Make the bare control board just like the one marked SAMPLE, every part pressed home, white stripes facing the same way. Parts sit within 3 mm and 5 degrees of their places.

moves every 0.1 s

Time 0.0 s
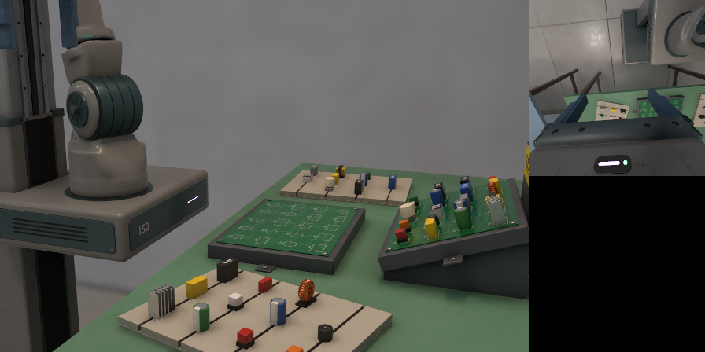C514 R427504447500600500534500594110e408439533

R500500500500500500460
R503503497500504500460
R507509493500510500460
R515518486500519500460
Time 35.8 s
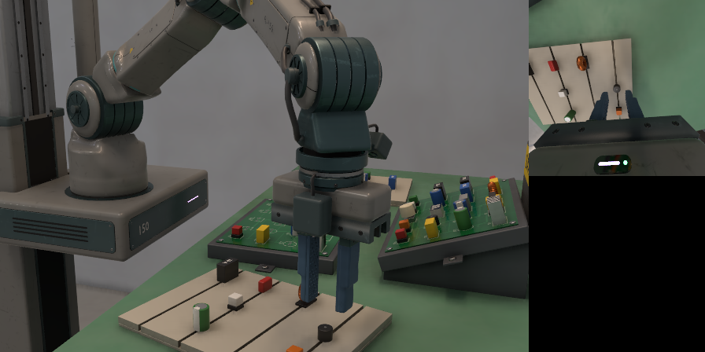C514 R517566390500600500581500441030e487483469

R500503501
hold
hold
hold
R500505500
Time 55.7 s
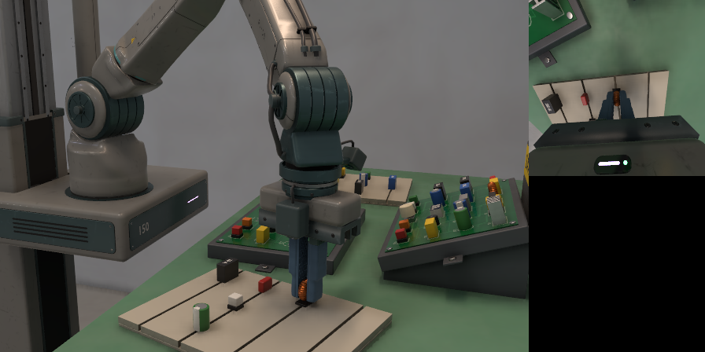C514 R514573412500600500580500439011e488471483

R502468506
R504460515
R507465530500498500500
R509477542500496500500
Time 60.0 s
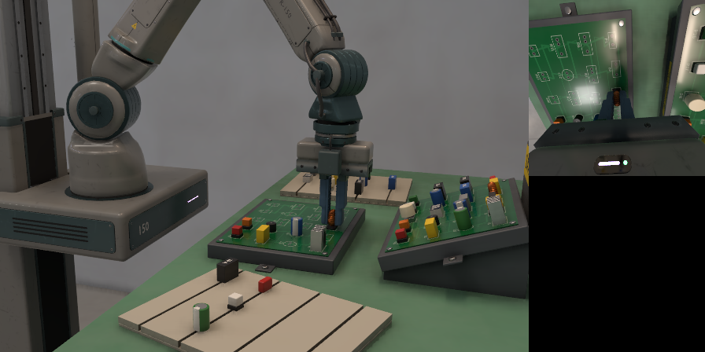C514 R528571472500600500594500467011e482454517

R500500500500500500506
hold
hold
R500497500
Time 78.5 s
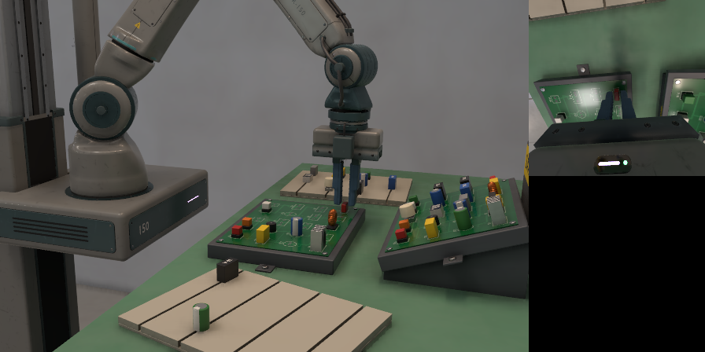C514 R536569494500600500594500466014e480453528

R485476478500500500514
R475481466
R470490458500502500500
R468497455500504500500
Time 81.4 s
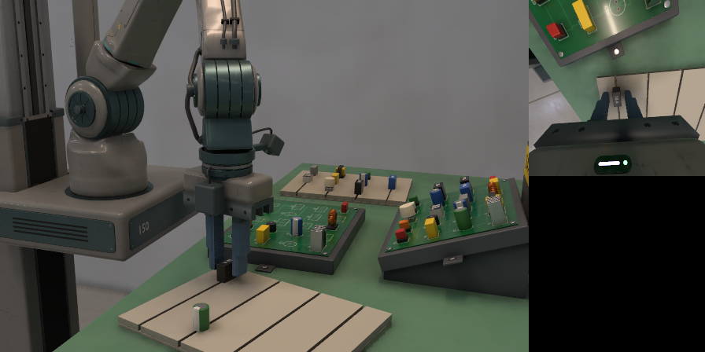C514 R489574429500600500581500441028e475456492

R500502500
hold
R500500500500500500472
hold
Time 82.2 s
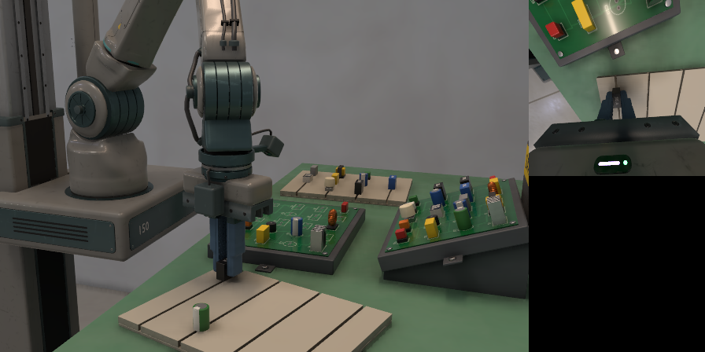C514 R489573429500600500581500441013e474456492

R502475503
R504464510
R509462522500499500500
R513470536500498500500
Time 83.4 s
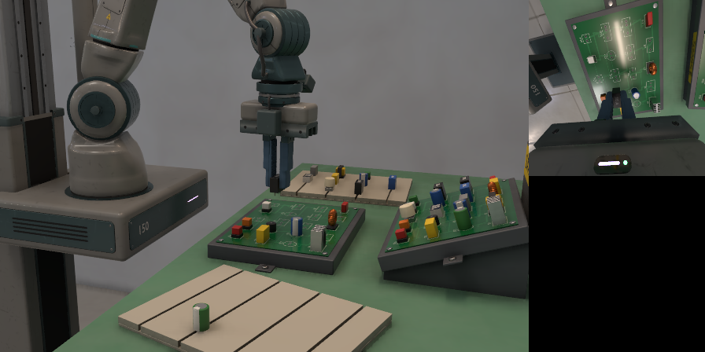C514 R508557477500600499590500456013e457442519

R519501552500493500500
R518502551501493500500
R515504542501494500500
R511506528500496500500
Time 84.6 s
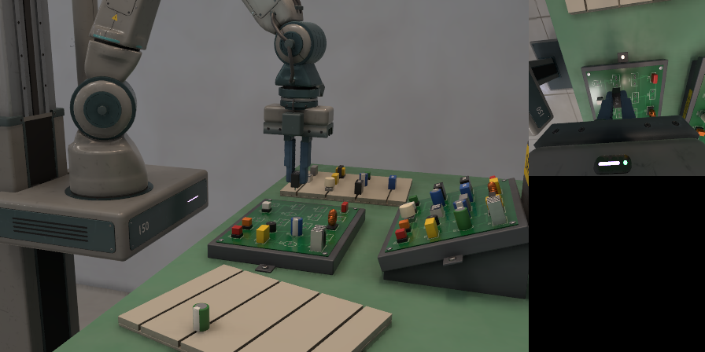C514 R516561497500600500594500467013e459442525

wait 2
R501505504
R502510507
R502514508
R502515506
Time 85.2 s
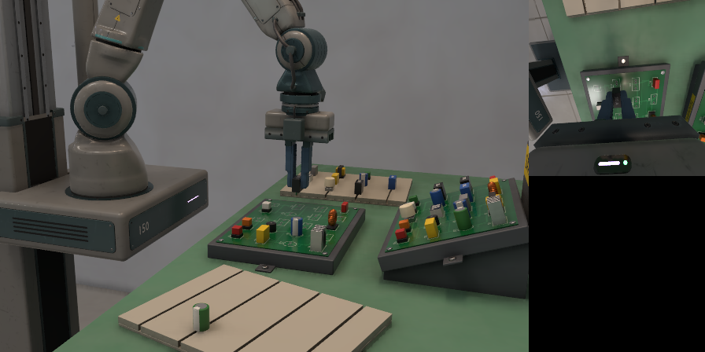C514 R516564500499600500594500466013e461443526

R501514503
R500512501
R500510500
R500508500
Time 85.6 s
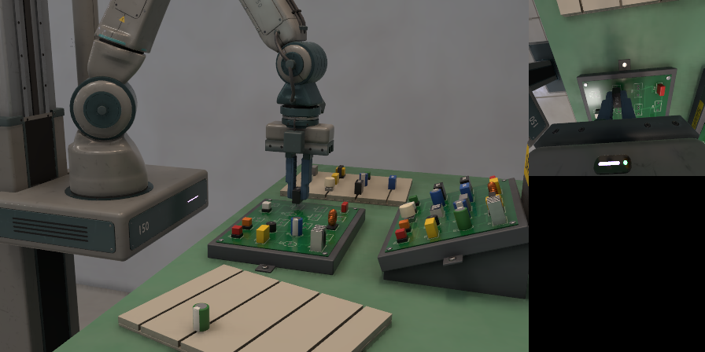C514 R517570500500600500594500467013e466445527

R500507500e506503503
R500506500e506503503
R500505500e504502502
hold
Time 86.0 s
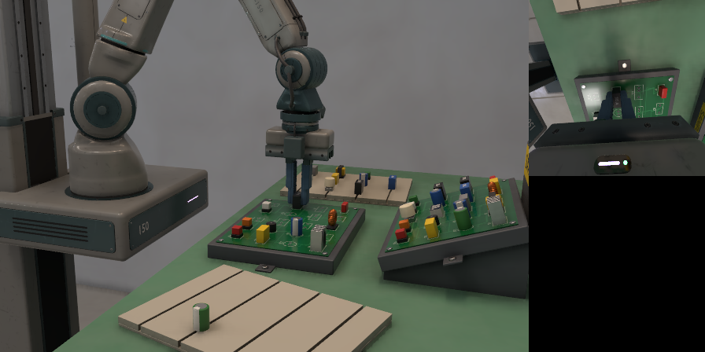C514 R517571500500600500594500467013e467446527

R500503500500500500500
hold
hold
R500500500
hold
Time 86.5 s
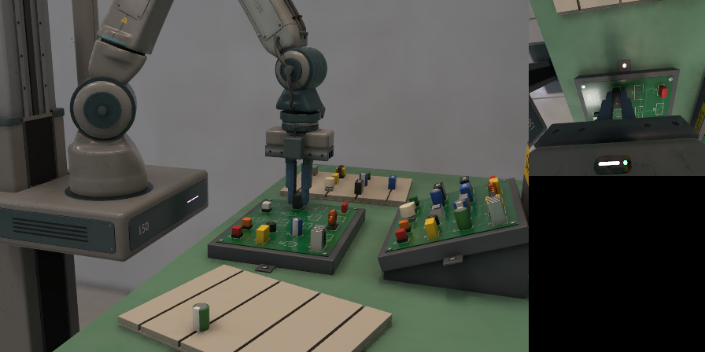C514 R517571500500600500594500467013e467446527

hold
hold
R500500500500500500514
R500500500500500500506
hold
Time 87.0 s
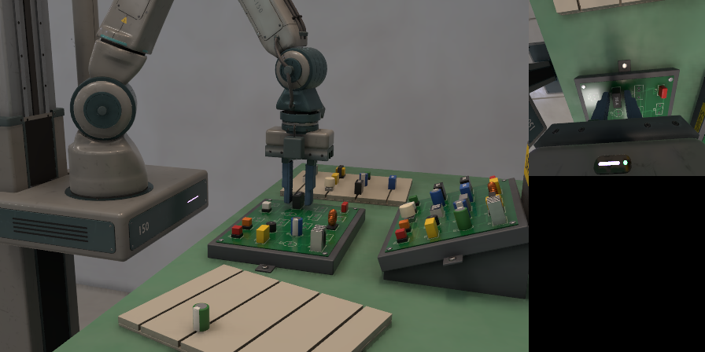C514 R517572500500600500594500467021e467446527

hold
R500497500
R500489500
R498481495
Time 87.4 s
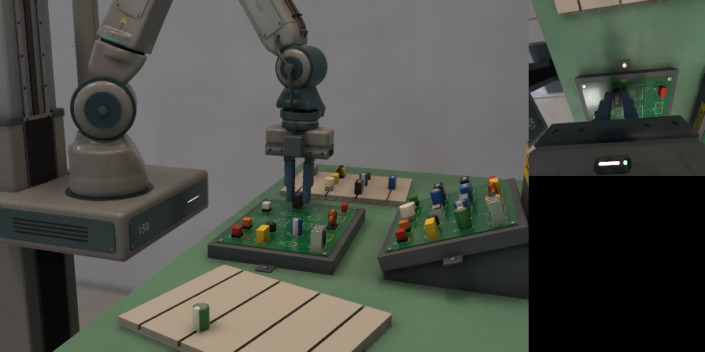C514 R517570500500600500594500467019e466445527

R494478481
R490481465500501500513
R487488454
R485495449500502500500
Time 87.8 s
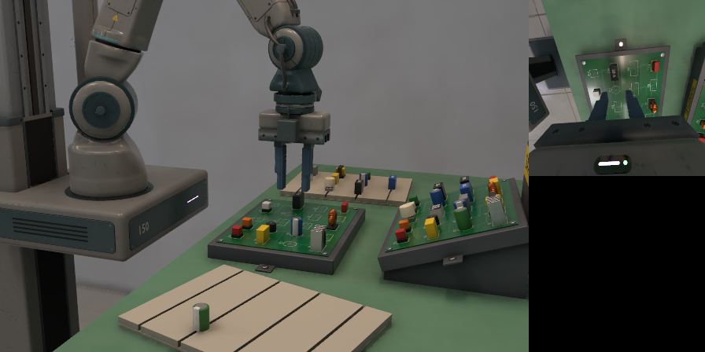C514 R513562489500600500594500466032e460443523

R484499448500503500500
R484500447500504500500
R484500448500505500500
R484501448499505501500
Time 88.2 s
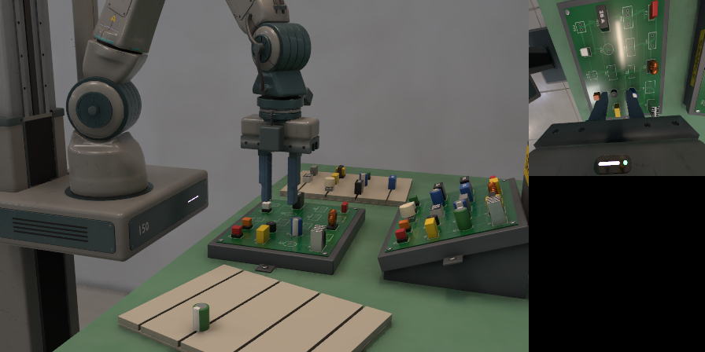C514 R506562468500600501592500461032e463444516

R485500448499504500500
R485500448500504500500
R484500448500505500500
R484501448500505500500
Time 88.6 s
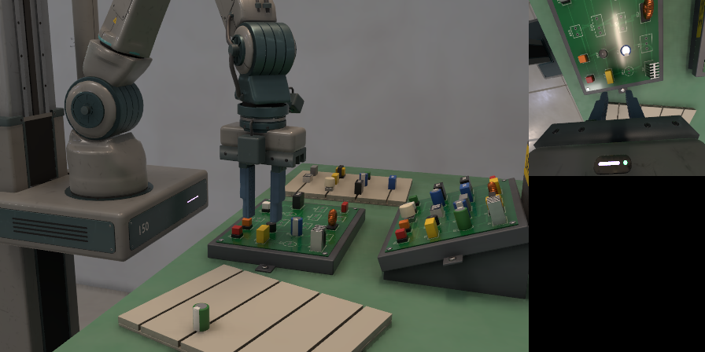C514 R500562446500600500589500455032e468448506

R484501448499504500500
R485500447499504500500
R485500448500504500500
R485500448500505500500
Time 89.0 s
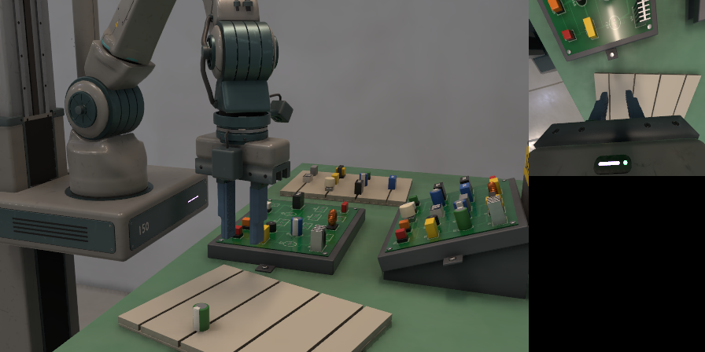C514 R493562425500600500586500450032e472453494

R484501448500505500500
R484502449499504500500
R485504450499504500500
R487507456499504500500
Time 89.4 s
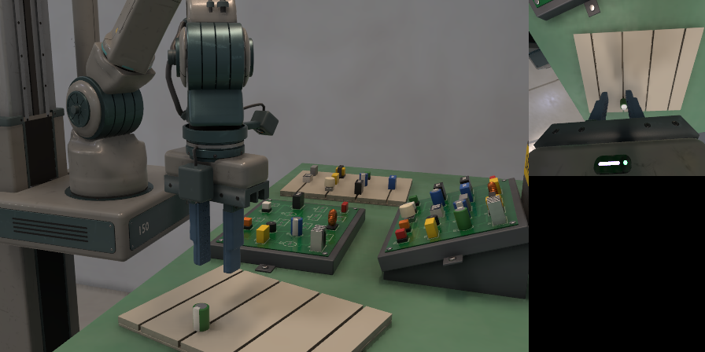C514 R487563405500600500583500444032e474461480

R491510469500504500500
R495511484
R498509495
R500507499
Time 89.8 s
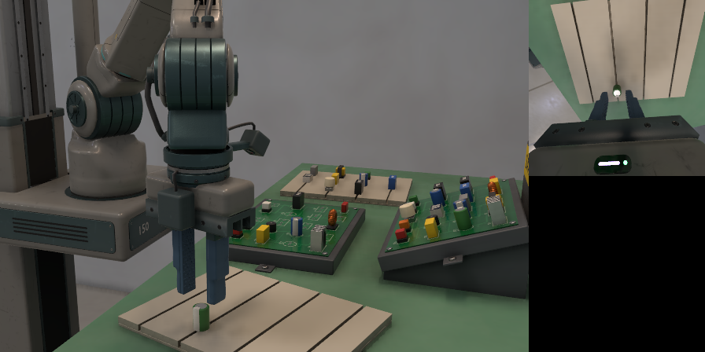C514 R484567396500600501581501442032e474467473

R500504500
R500502500
hold
hold
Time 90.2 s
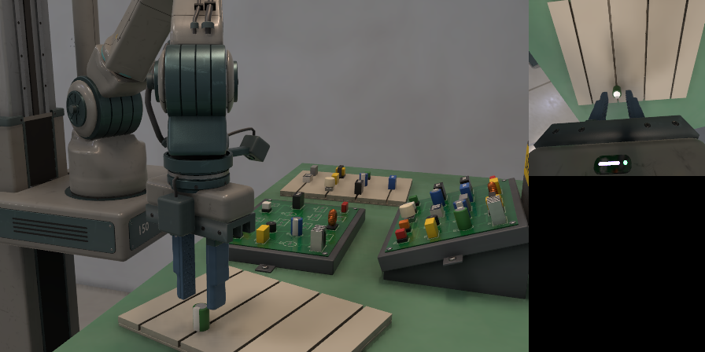C514 R484568396500600500581500442032e475467472

R500504500
R500508500500501500500
R499512500
R499511500
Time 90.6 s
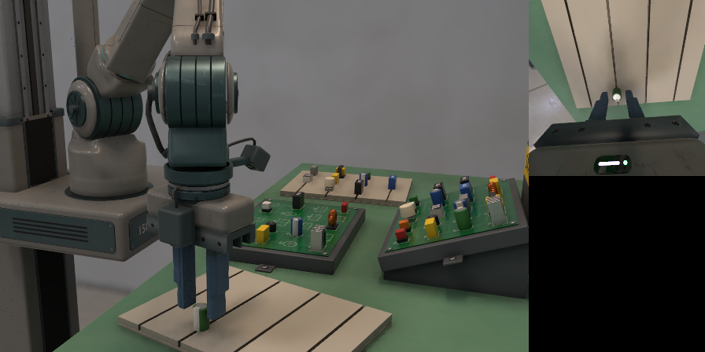C514 R484571396500600500581500441032e475469471

R500510500
R500509500500500500468
hold
hold
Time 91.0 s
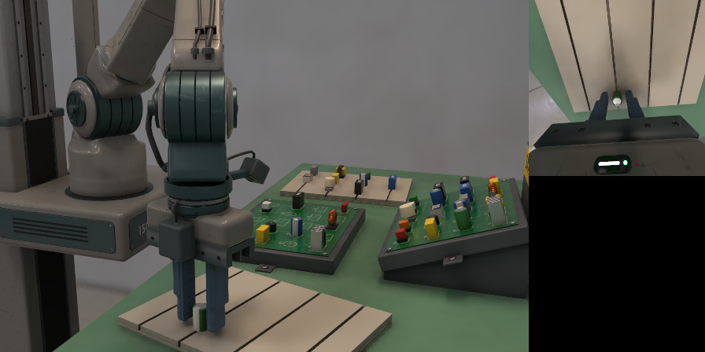C514 R484574396500600500581501441032e476470470

hold
hold
hold
R500499500
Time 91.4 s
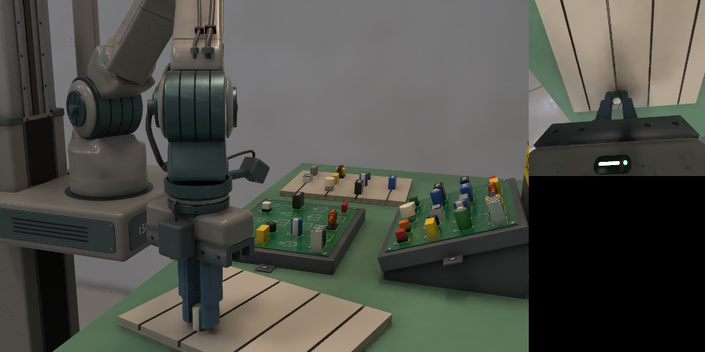C514 R484574396500600500581500441016e476470470

R500492500
R500484500
R501476502
R502472504500498500500
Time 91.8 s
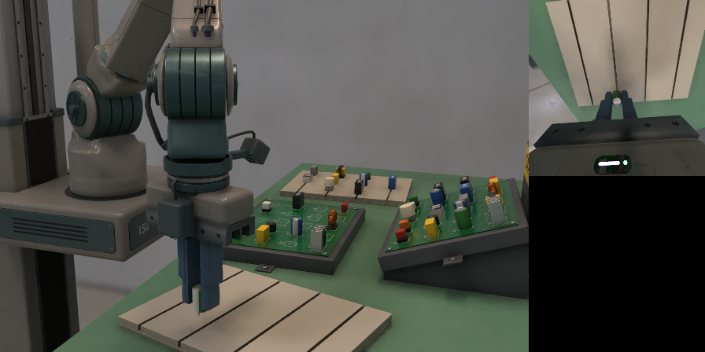C514 R484567396500600500581500441016e475468472

R505472510500490500500
R507476516500480500500e494483518
R510483522500468500500
R511488525500458500500
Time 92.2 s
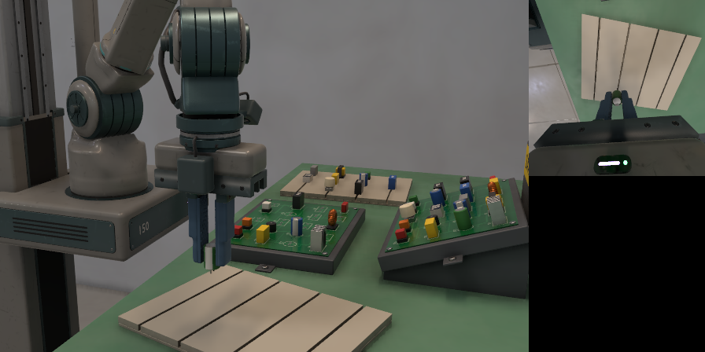C514 R487559403500600500596500471016e472461479

R512492527500452500500
R513495528500451500500
R513498529501451500500
R513499528501452500500
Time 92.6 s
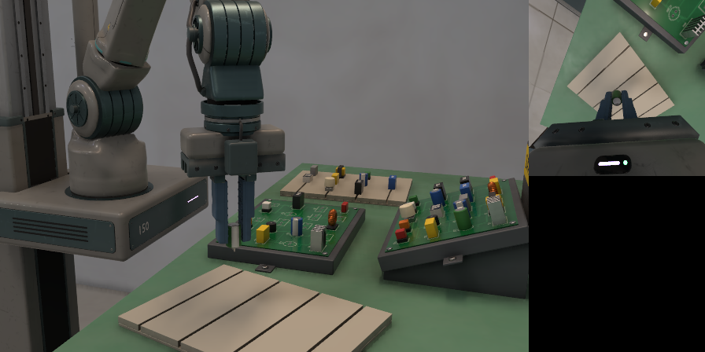C514 R492557415500600500592500538016e466454485

R512500528500452500500
R513500528500452500500
R513500529500451500500
R512499528501451500500
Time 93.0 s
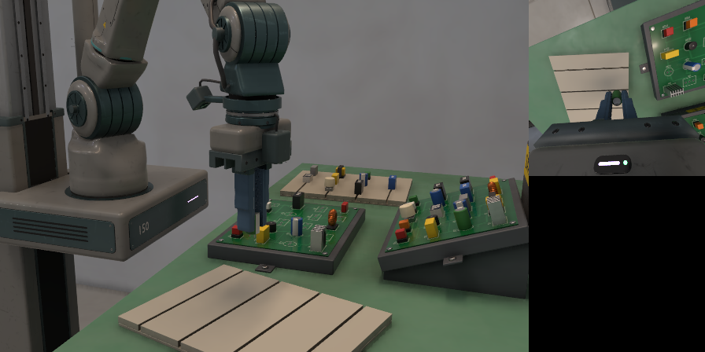C514 R498557426500600500547500588016e462450489

R512500529501452500500
R513500528501452499500
R513500529500452499500
R512499528500451499500
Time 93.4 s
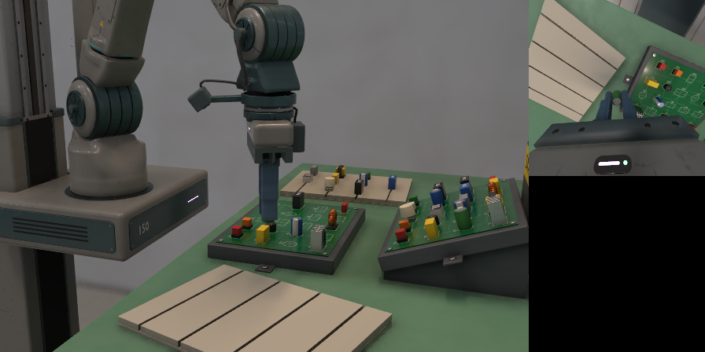C514 R503557437500600500481500598016e458448492

R513500529500451500500
R513501528500452500500
R513502528500452500500
R512503527500453499500
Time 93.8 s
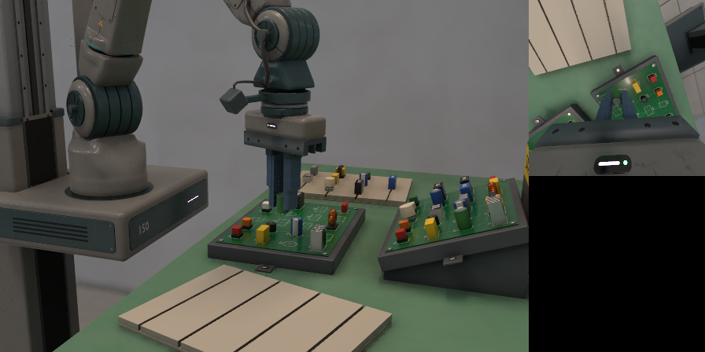C514 R508557449500600500423500564016e456446495

R510505523500461499500
R506506517500471500500
R503507509500484500500
R501507503
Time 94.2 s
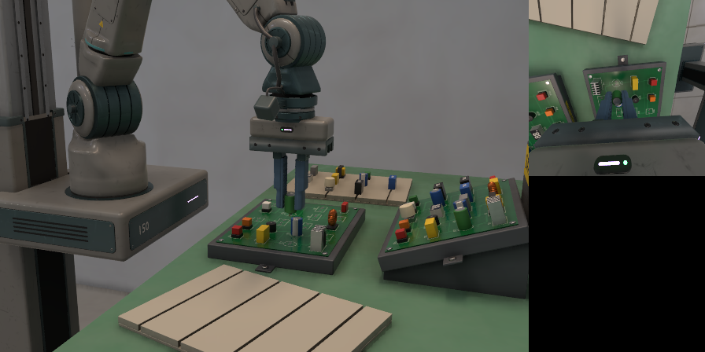C514 R511560455500600500406500534016e456446495

R500505500
hold
R500501500
hold
hold
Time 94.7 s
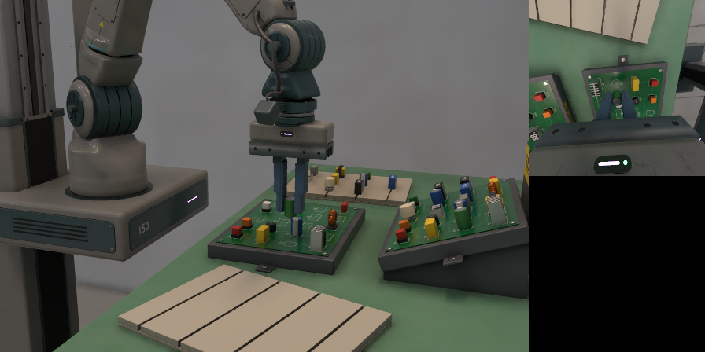C514 R511561455500600500406500534016e457446494

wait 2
R500504498
R500509496
R500515496
R500517497
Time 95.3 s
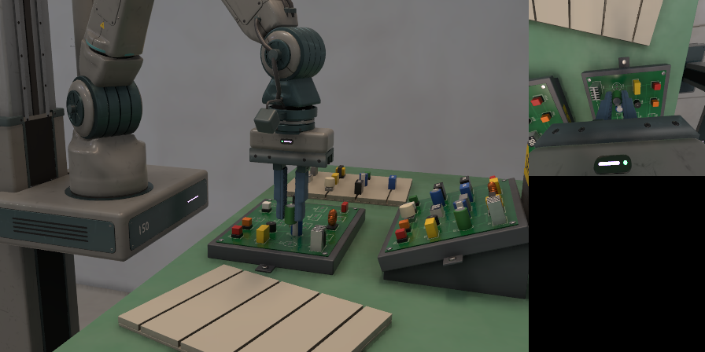C514 R511564453500600500406500534016e458448492

R499515499
R499512500
R500509500
R500508500
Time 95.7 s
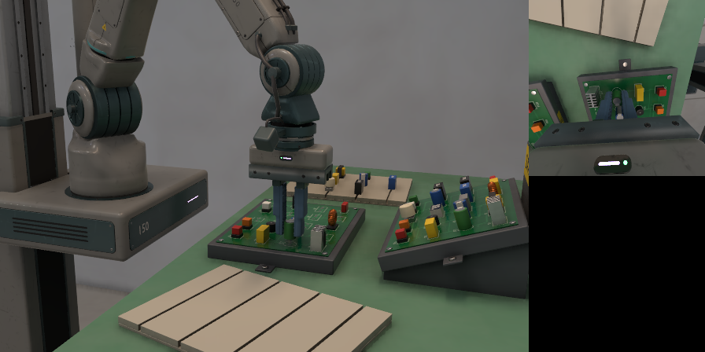C514 R511570453500600500406500534016e460449490

R500507500
R500507500
hold
hold
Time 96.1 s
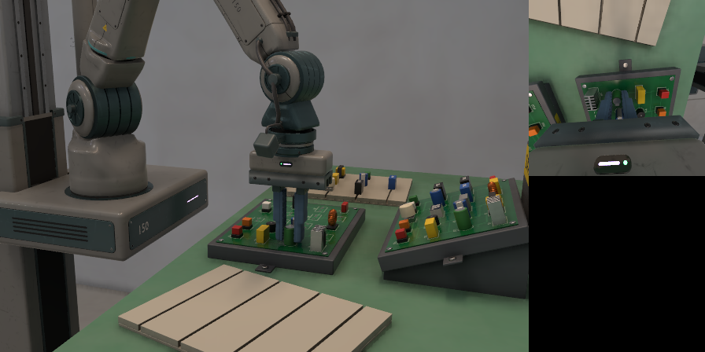C514 R511571453500600499406500534016e461450489

R500500500500500500500
hold
hold
hold
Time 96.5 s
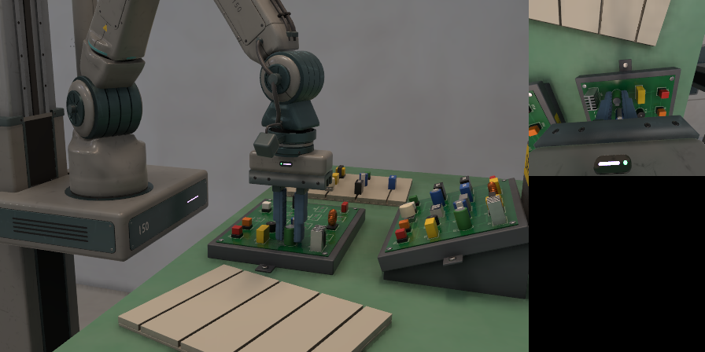C514 R511571453500600499406500534016e461450490

R500500500501500500515
R500500500500500500506
hold
R500493500501500500500
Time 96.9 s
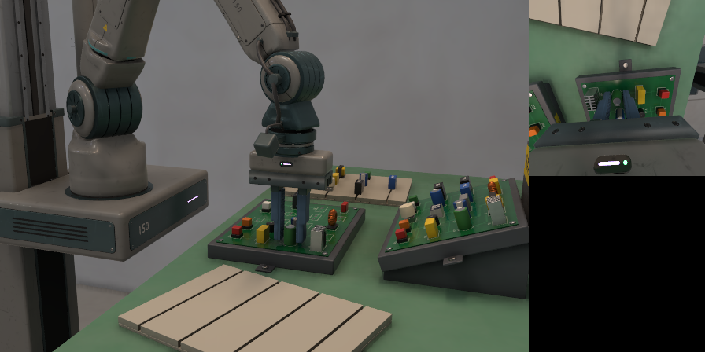C514 R511571453500600499406500534022e461450490

R500485500
R506479512
R513479528500500500506
R519485542
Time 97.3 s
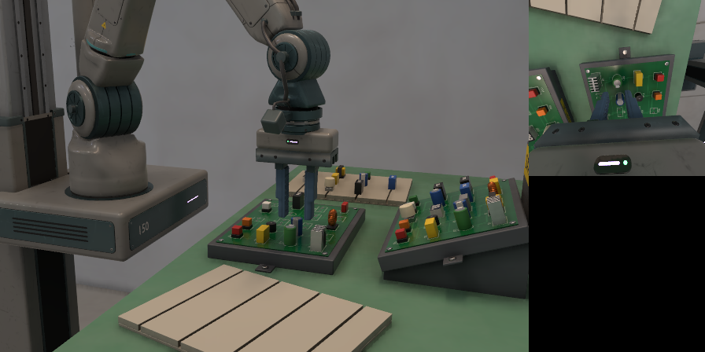C514 R514563460500600500406500534028e459447494

R521493548
R522498551500499501500
R524499552
R524500553
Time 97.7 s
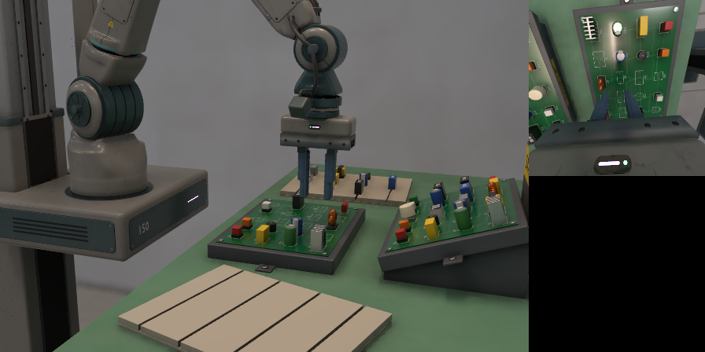C514 R523562481500600500406500533028e461446502

R523500552
R523500551500499500500
R523500551
R523500552
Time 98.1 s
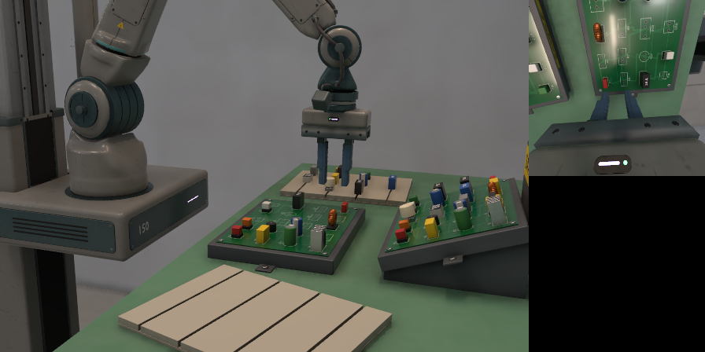C514 R533562501500600499405500533028e466447508

R523500552501499500500
R523500551
R523501551
R522503550
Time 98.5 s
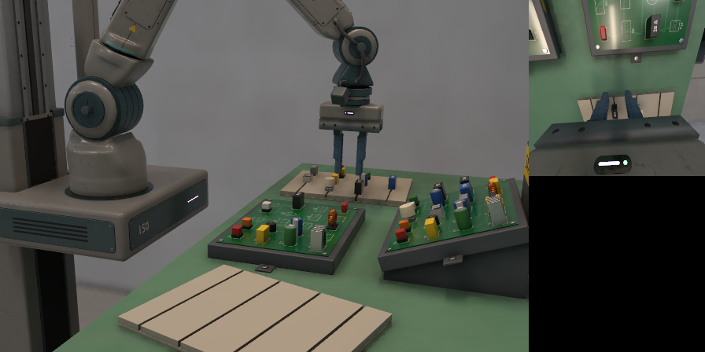C514 R543563522500600500405500532028e474449514

R522506549
R516509537
R509511522500499500500
R504510508
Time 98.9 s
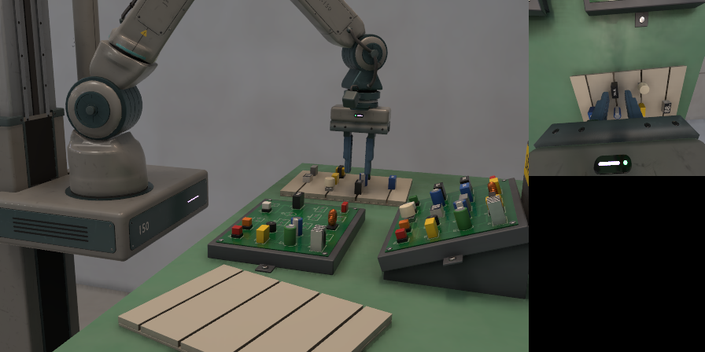C514 R549566535499600500405500531028e481453520

R501508502
R500505500
R500503500
hold
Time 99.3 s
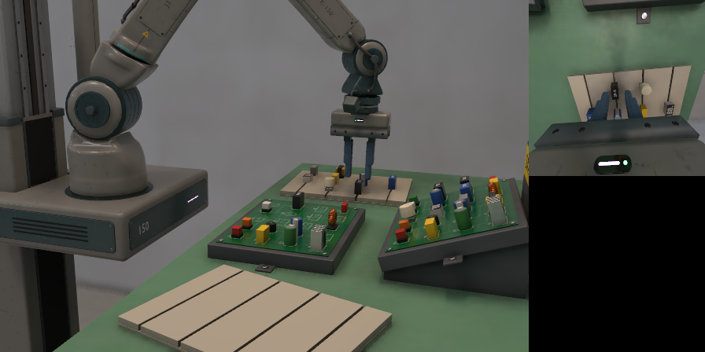C514 R549568536500600500405500531028e483455520

hold
hold
R501507498
R502514498
R502516498
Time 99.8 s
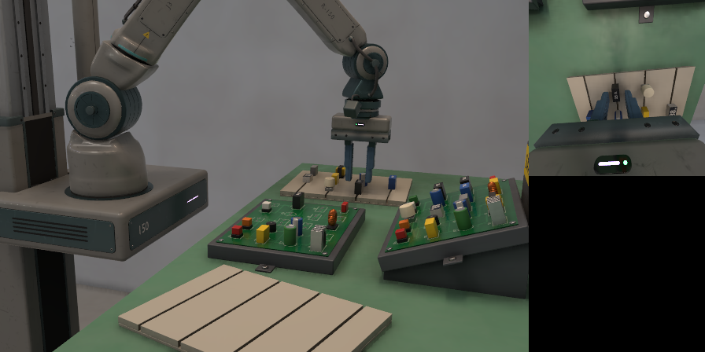C514 R549571535500600500405500531028e485456520

R501512499
hold
hold
R500500500
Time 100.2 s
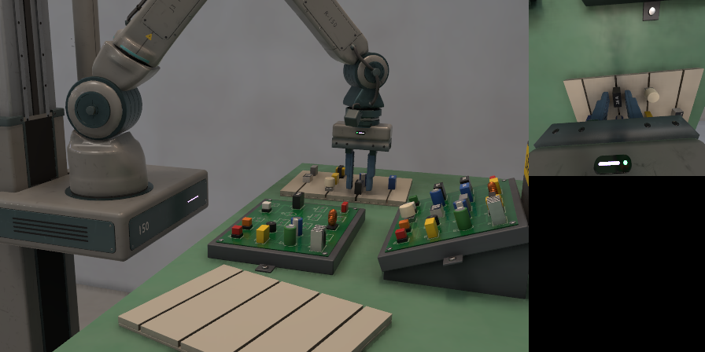C514 R550574535500600500405500531028e486457520

R500500500500500499472
hold
R500500500500500500500
hold
